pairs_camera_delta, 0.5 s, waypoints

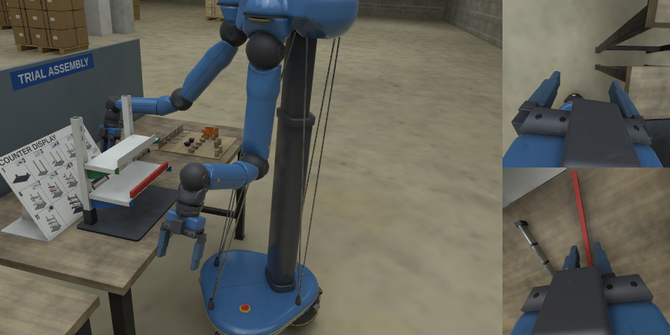R -655 -63 1814, -21 97 13, -87 -24 43, 30. L -193 240 1062, -21 97 12, -90 -24 36, 94. Base. Camera 1537, 4 -90 -42

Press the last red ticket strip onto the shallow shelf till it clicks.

R: position x=-7 y=+34 z=+7 rotation rx=+0.1 ry=+0.0 rz=+0.3 | L: position x=+0 y=+0 z=+0 | base forward=+0 left=+0 turn_left=+0.0
